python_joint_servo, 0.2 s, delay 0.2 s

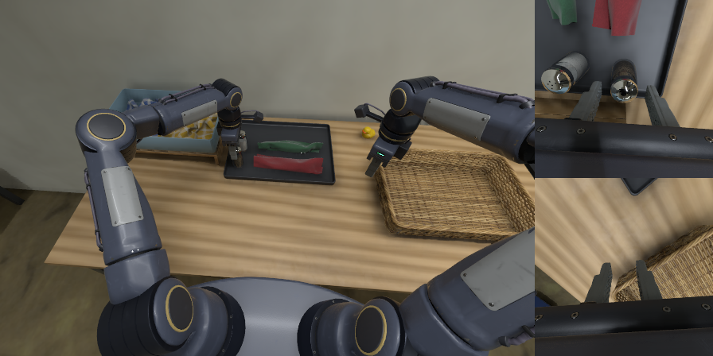R joints 15 22 22 97 -31 68 -39, 460 -245 202, 0 0 -100, 85 -52 0, 30. L joints 19 63 48 69 -63 78 -54, 595 166 85, -1 0 -100, -100 -1 1, 56. Torso joints 570. Base. Head 5 55. Camera 46 6 713, 57 5 -82, 9 -100 0
right.servo_j([0.255, 0.390, 0.384, 1.686, -0.535, 1.189, -0.687])
right.gripper.move(0.030)
left.servo_j([0.325, 1.095, 0.842, 1.202, -1.106, 1.366, -0.941])
left.gripper.move(0.056)
torso.move(0.570)
base.move(0.000, 0.000, 0.000)
head.move(0.086, 0.959)

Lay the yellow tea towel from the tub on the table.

left.servo_j([0.313, 1.008, 0.896, 1.187, -1.057, 1.468, -0.923])
head.move(0.087, 0.960)
